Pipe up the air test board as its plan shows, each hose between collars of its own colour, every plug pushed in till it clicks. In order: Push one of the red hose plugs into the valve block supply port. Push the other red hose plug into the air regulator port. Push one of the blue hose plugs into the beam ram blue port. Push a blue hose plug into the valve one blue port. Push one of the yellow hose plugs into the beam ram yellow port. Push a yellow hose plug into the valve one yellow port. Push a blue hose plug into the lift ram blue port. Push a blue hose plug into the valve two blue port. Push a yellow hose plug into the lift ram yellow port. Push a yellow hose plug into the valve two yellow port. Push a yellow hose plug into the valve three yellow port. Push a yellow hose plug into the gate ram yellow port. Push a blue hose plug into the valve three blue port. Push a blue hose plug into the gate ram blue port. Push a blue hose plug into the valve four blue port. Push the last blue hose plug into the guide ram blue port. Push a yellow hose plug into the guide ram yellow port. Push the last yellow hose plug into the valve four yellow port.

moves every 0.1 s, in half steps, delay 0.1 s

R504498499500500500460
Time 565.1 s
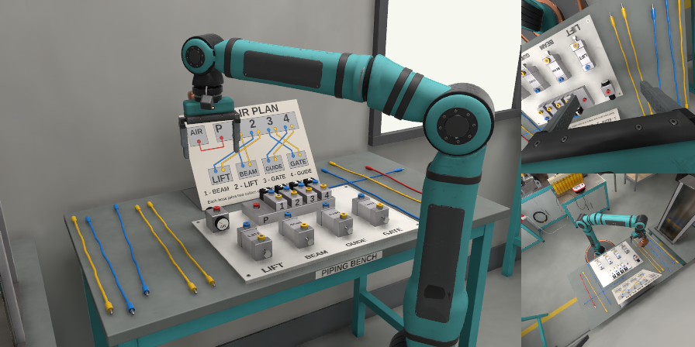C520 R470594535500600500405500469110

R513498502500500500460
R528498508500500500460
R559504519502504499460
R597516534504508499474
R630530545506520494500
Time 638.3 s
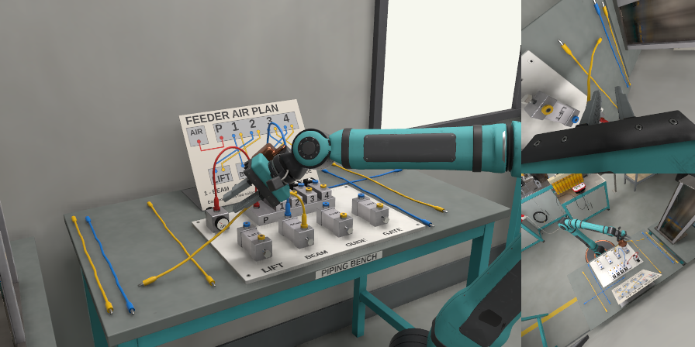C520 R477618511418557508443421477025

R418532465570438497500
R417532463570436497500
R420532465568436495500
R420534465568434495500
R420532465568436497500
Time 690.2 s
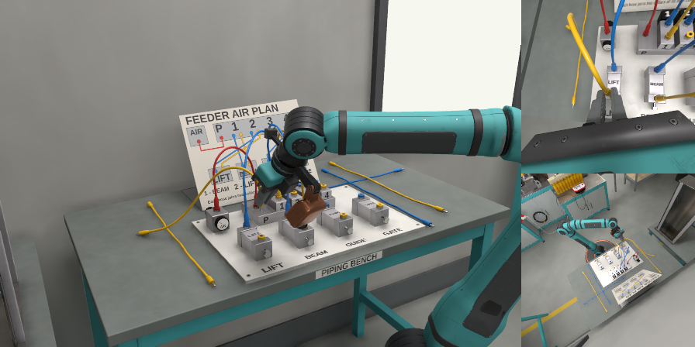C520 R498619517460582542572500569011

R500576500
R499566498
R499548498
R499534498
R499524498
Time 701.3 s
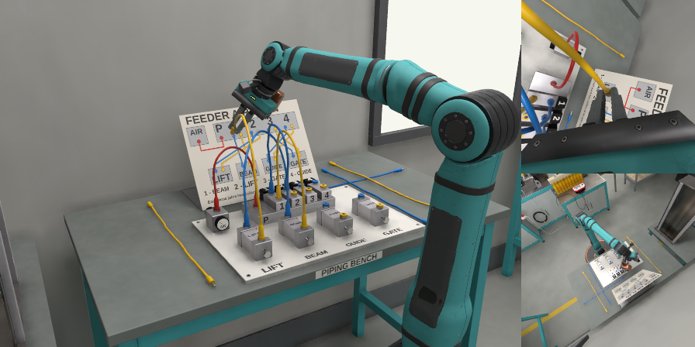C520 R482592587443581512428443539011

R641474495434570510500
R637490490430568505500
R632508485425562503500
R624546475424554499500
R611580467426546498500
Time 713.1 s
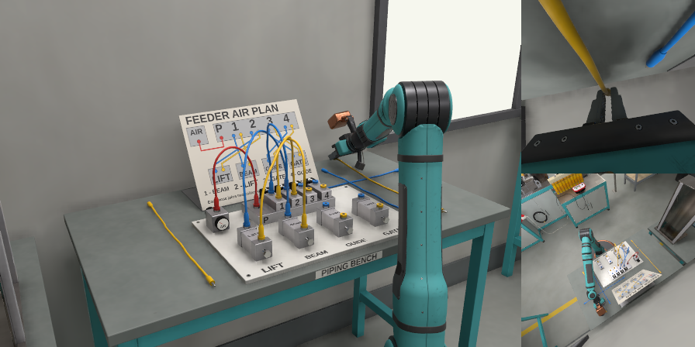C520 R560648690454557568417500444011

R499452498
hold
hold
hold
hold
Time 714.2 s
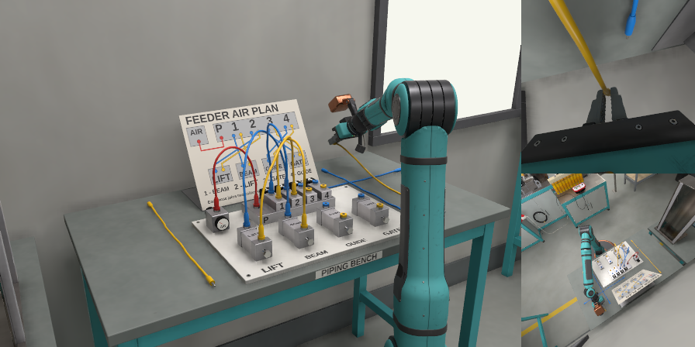C520 R559631684452558566417494445011

R448398357437508545500
R438410352430506543500
R426434354420506534500
R415460359414506525500
R409490372410508514500
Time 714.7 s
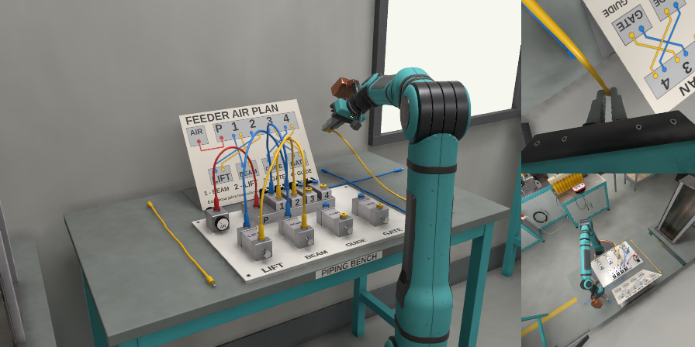C520 R548613657438566542422450463011

R408512382407508504500
R410526388406508494500
R419534389408510487500
R432532385409512479500
R448524376413514471500
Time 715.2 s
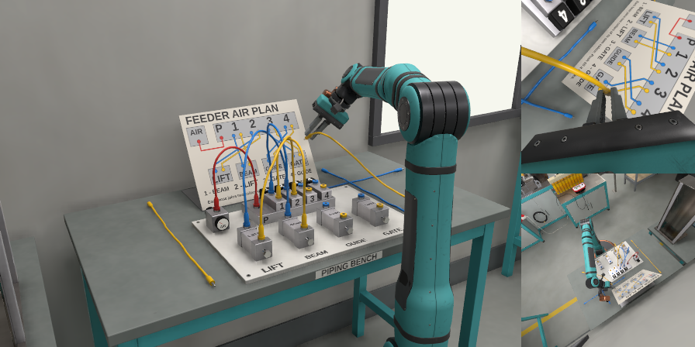C520 R532616635438579503421438502011

R466512368417518463500
R483498361421522456500
R499486358425526450500
R513476355431526447500
R522470350442524449500
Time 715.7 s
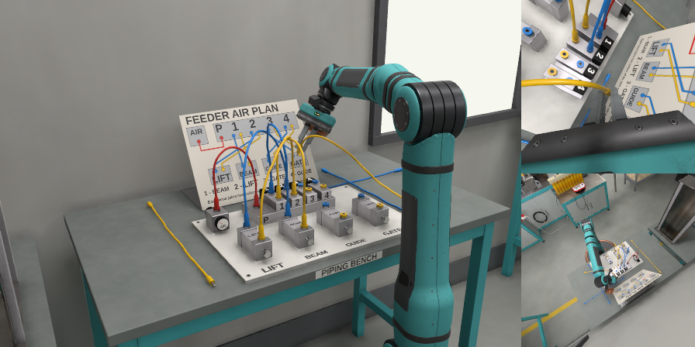C520 R526617611456584468413469539011

R528468350453518456500
R527476374469512470500
R524486404
R515496443
hold
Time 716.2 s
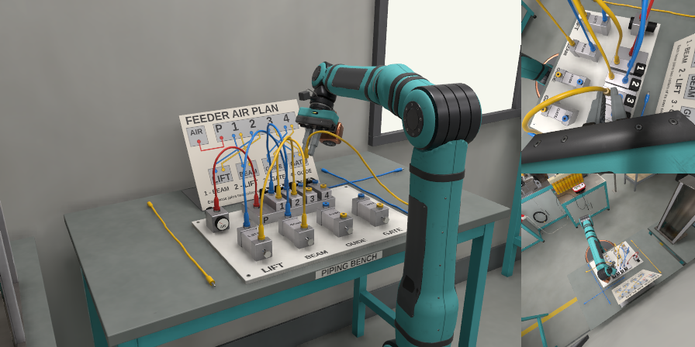C520 R530613588470582451415500552011

hold
hold
hold
hold
hold
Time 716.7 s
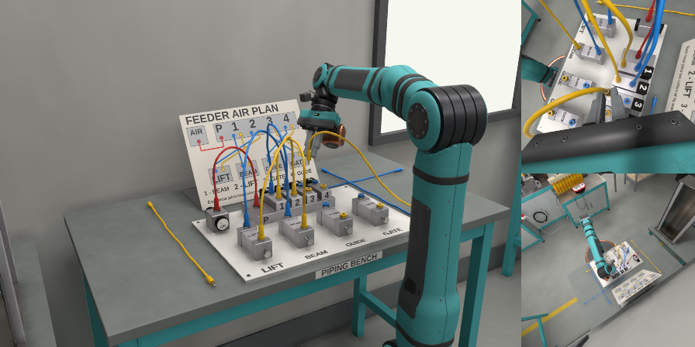C520 R531613585471582450415501552011

hold
R502498499
hold
hold
R501518497
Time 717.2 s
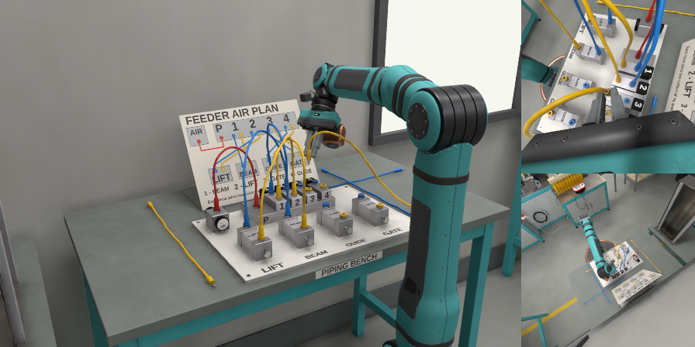C520 R531613585471582450415501552011

R501540497
R501564497
R502576499
R501574497
R501564497
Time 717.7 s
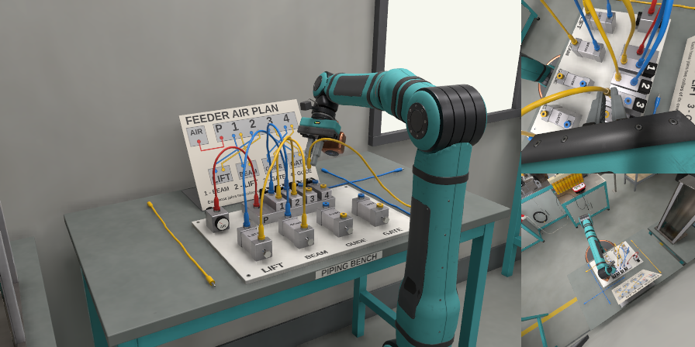C520 R532622585471581450415501552011

R501546497
R501534497
R501524497
R499522498
R499522498501500497500
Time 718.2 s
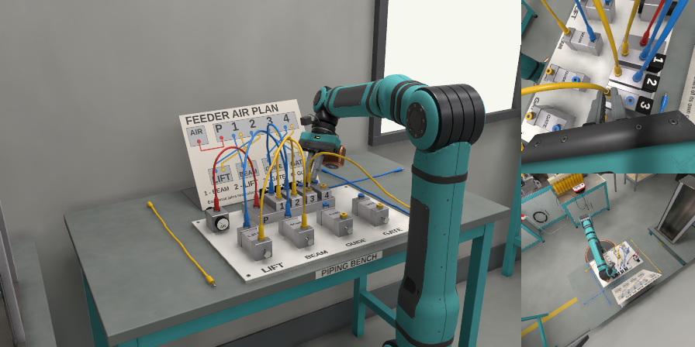C520 R532630585471582450415501552011

R499524498
R501526496503500497500
R501530496
R501524496
hold
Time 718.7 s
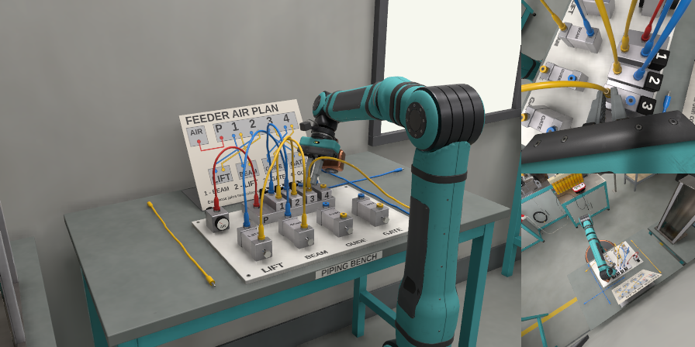C520 R531634585471582451415501552011

R501514496501500497500
hold
hold
R501506497501500497500
R501502497500500500515
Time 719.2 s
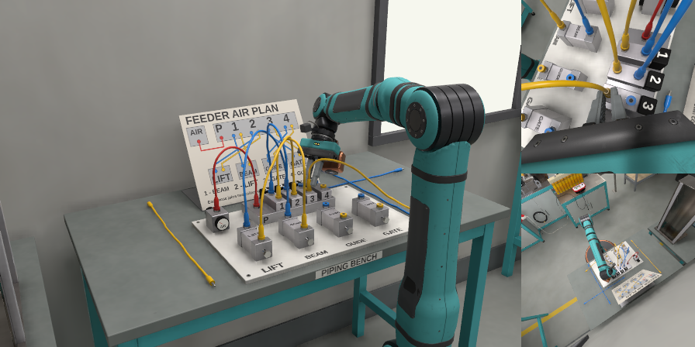C520 R531635585471582451415501552011

R501500497
hold
hold
R502492499
R504482507
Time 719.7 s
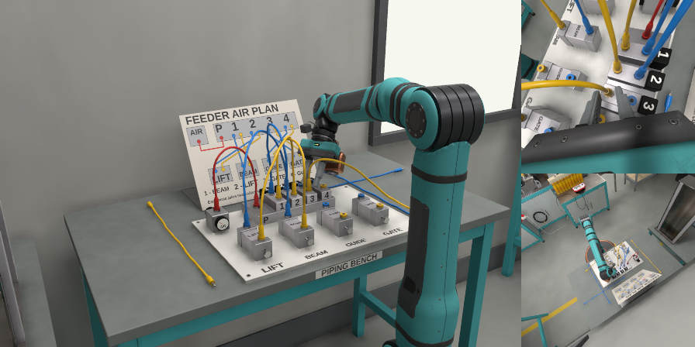C520 R532635585471582451415501552026

R509462514
R514422523
R522388524502500499500
R543378518508502493500
R569392507517506486500
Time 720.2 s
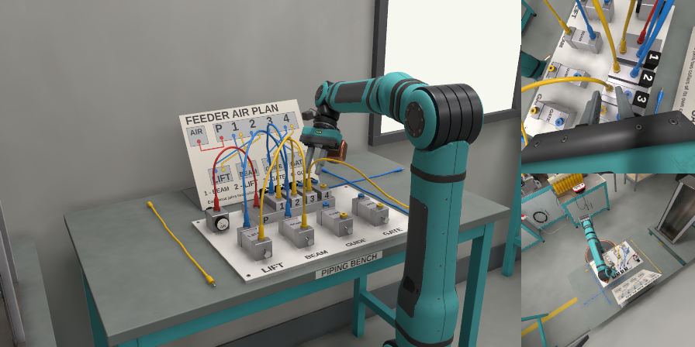C520 R534624588471582451415501552026

R596426497534518476500
R615458491550528467500
R627488489561542460500
R635510489563550455503
R649534488559554448500
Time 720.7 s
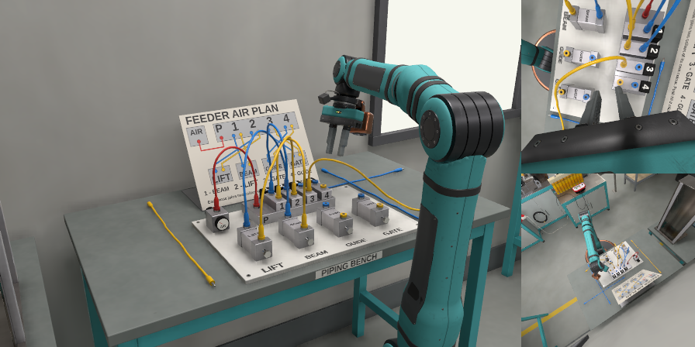C520 R552613588481595477424500565026

R663550486554552439500
R679560481550550432500
R686562478545550429500
R689562475538552427500
R685562475528554430500
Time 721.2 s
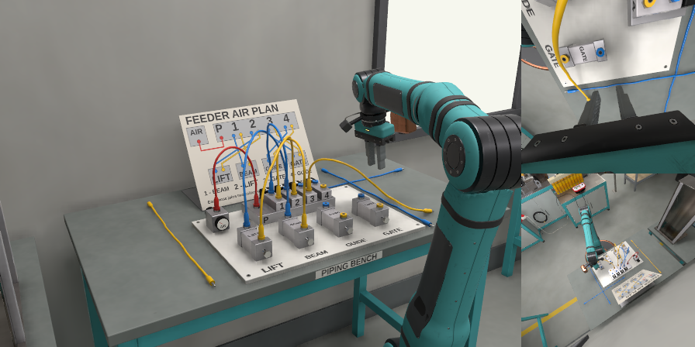C520 R582623585517598510450500587029

R679568475524544438500
R667570476522530449500
R632566479516514464500
R591554484
R549536489
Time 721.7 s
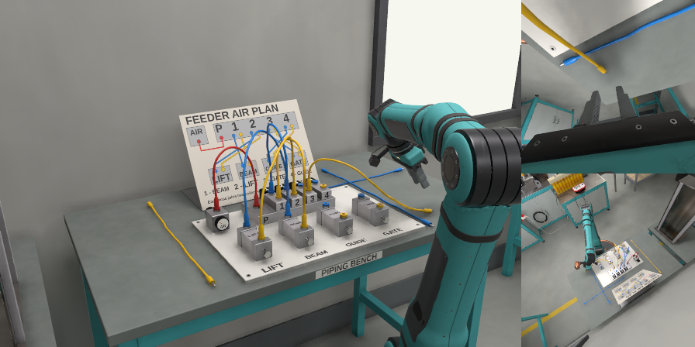C520 R613635581551585515472500596029

R523520493503500495500
hold
hold
hold
R502498499
hold
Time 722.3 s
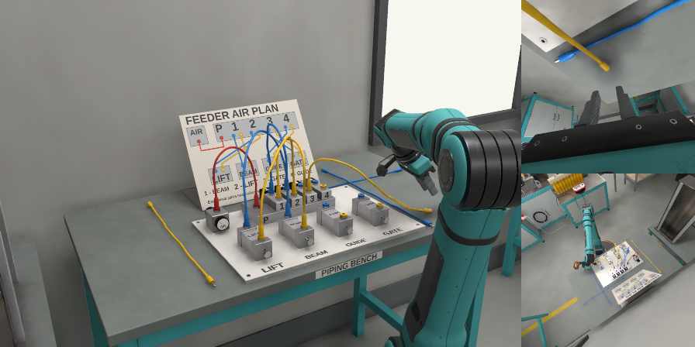C520 R617639581554583516472500596029

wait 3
R502498499
hold
hold
R499510498
R499526498500502500500
R499550498501502497500
R499568498501504497500
R499572498
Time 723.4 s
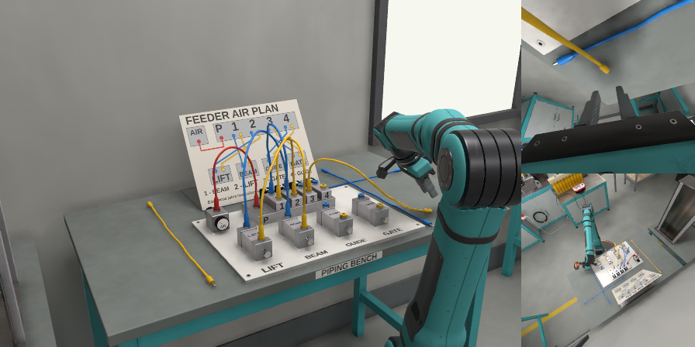C520 R617642581554583516472500596029

R499564498
R499548498
R499532498
hold
hold
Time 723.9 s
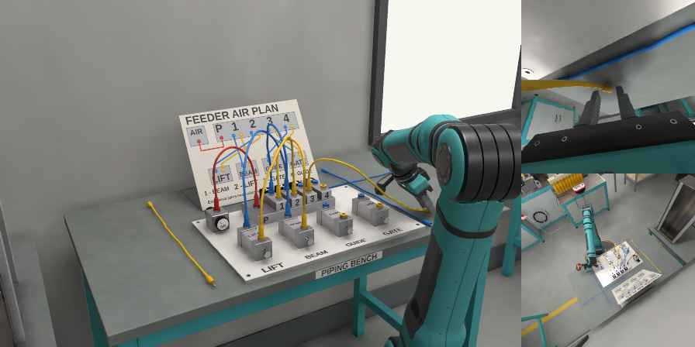C520 R617654581555582515474500596029

hold
R501500497
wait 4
R499498496
hold
hold
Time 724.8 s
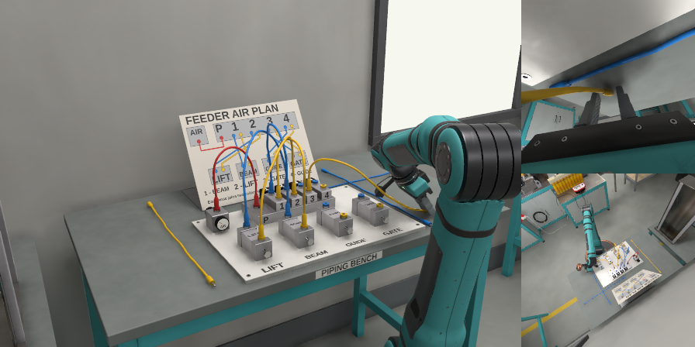C520 R617655581555582515474500596029

hold
hold
R499498498500500500471
hold
hold
hold
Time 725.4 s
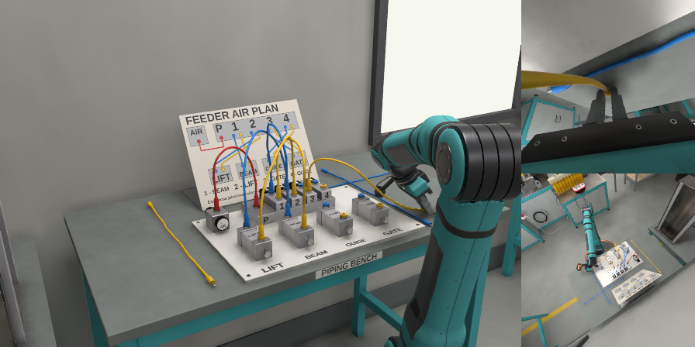C520 R617655581555582515474500596012

R502492499
R502480499
R502458499
R499432498
R499418498
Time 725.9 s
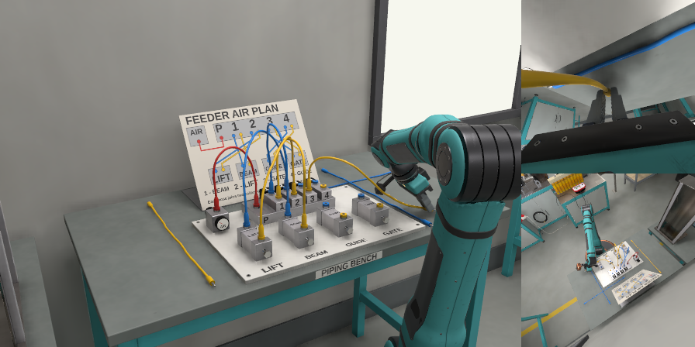C520 R617652581555582515474500596011

R499416498
R501430497
hold
R501476497
hold
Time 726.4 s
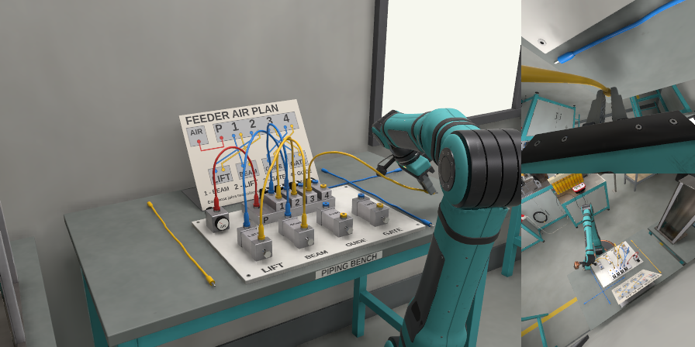C520 R617639580555582515474500596011

hold
hold
hold
R497482497501502502500
R490464495501506508500
R474436490500516527500
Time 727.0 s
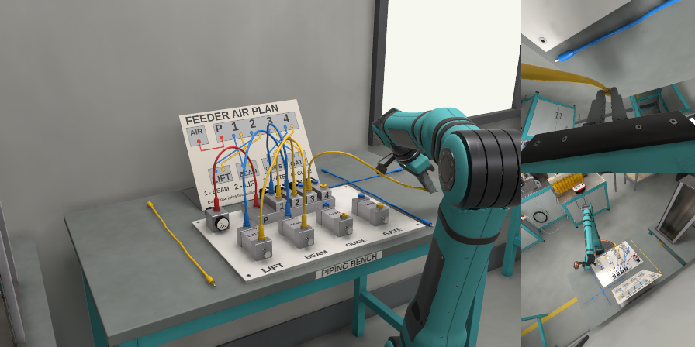C520 R617637580555582515474500597011

R457418482503526547500
R442408476507530567500
R432406471510530579500
R425408467510528585500
R419412463507524588500
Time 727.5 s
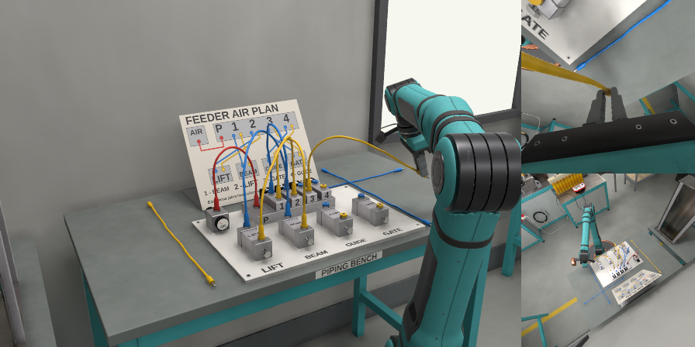C520 R608623577527596512491491599011

R413420458504518591500
R408430454500514592500
R406446450494506594500
R405464446489500592500
R407494444489500585500
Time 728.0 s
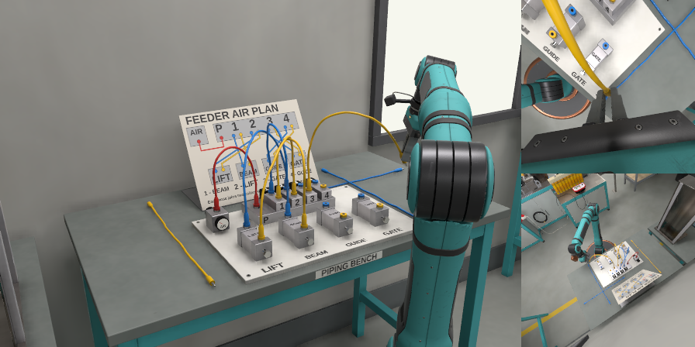C520 R592611569472595512508490599011

R411518444490502573500
R433534454492502553500
R457536470495502531500
R480528483
hold
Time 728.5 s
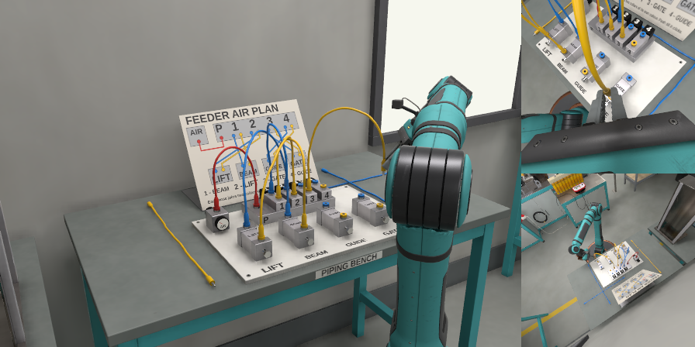C520 R578615561438578508511499599011

hold
hold
hold
R500520500
R500540500
R502566499
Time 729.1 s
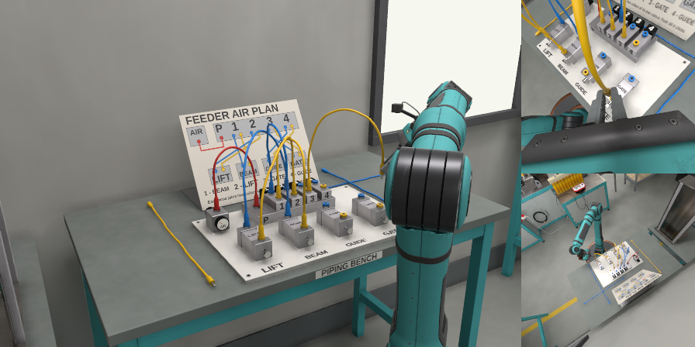C520 R578616560437577508511499599011

R501578497
R501576497
R501566497
R501548497
R502534499
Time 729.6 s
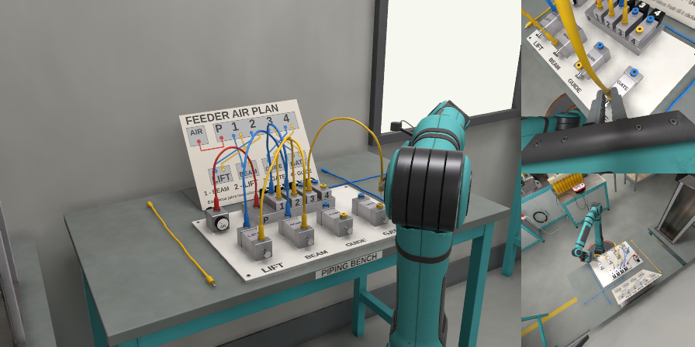C520 R577629560437577508511499599011

R502524499
R500520500
R500522500499500498500
R499524498499500496500
R499528498
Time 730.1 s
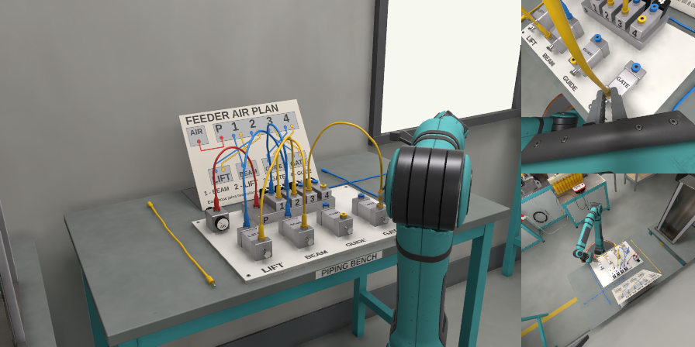C520 R578635560437578508511499599011

R497532499499500496500
R497526499499500496500
hold
hold
hold
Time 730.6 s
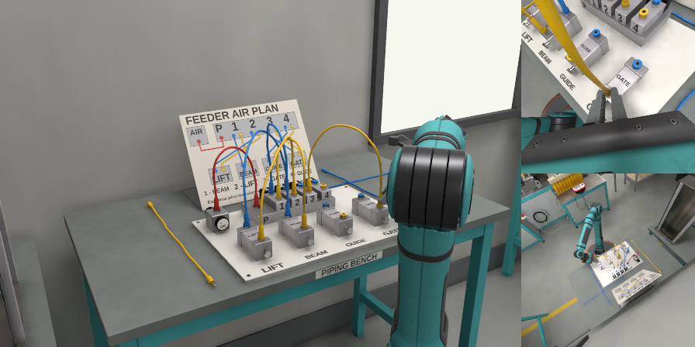C520 R577637560438578508511499599011

R499508498499500498500
R499502498500500500514
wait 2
R502496499
R504494499
R512482498
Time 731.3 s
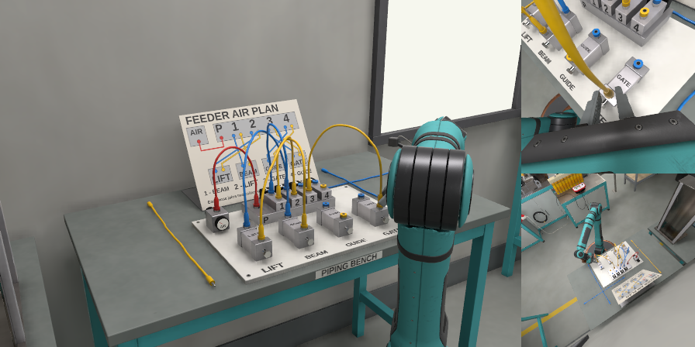C520 R577638560438578508511499599025

R520462498
R530424495
R532386494
R528350495
R518330496
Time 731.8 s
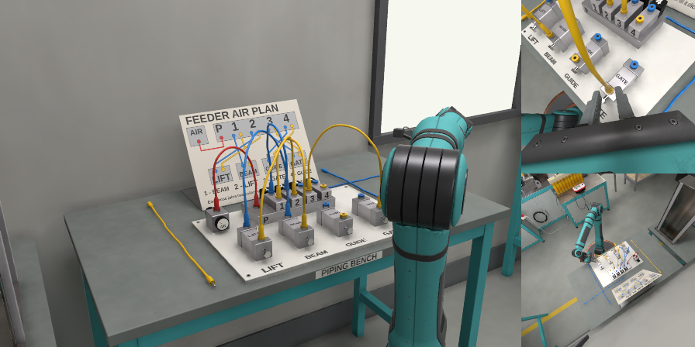C520 R581627560438578508512499599025

R508320499506498498500
R502318499516496497500
R495322506535492491500
R490332516555488487500
R483358533571484479500
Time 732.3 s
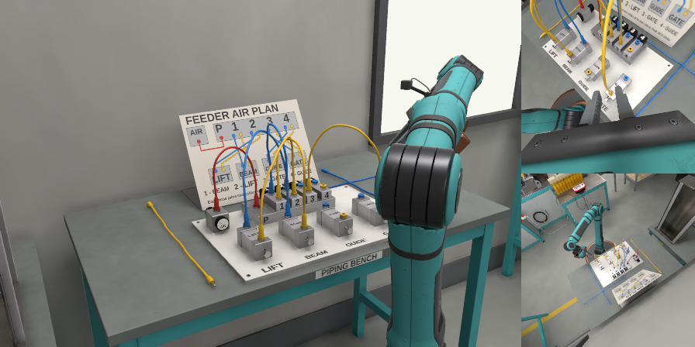C520 R583595560440579514509489599025

R478388549581478476500
R473420567583472471500
R472442582585468469500
R470460596581462466500
R469474606578458462500
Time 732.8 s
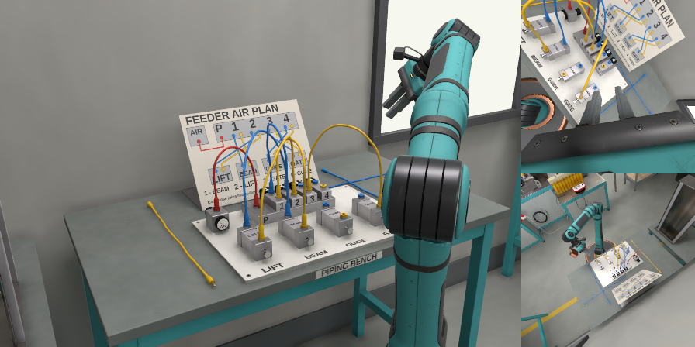C520 R578576571449574543488444582025

R465486620573454460500
R461496634569450459500
R456508651564450458500
R451518663562450457500
R449530669558452458500
